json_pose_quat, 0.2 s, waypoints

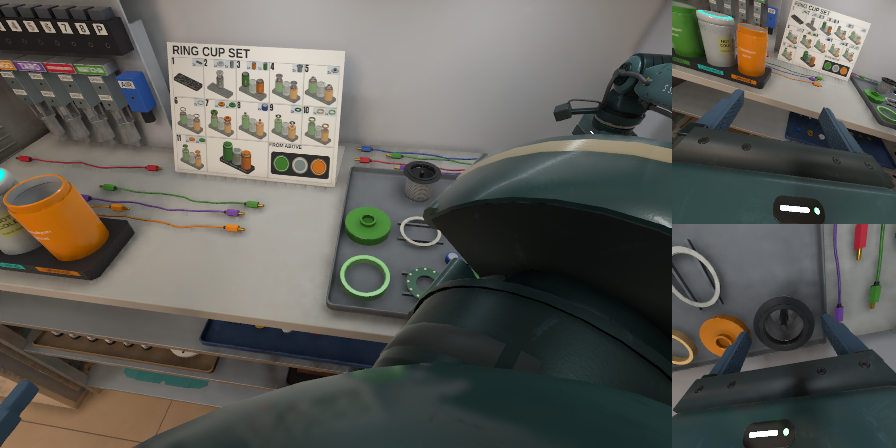R 64 -781 86, 0 0 -100, 56 -83 0, 98. L 433 129 128, 66 -73 -18, -74 -67 0, 105. Base. Head -48 46. Camera 84 -60 483, 47 -52 -72, -74 -67 0
{"right": {"position": [0.064, -0.781, 0.086], "rotation": [0.000, -0.957, -0.290, -0.001], "gripper": 0.098}, "left": {"position": [0.433, 0.129, 0.128], "rotation": [0.262, 0.701, -0.310, 0.586], "gripper": 0.105}, "base": [0.000, 0.000, 0.000], "head": [-0.832, 0.798]}

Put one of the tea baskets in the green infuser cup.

{"right": {"position": [0.064, -0.780, 0.078], "rotation": [0.000, -0.957, -0.291, -0.001]}, "head": [-0.831, 0.798]}
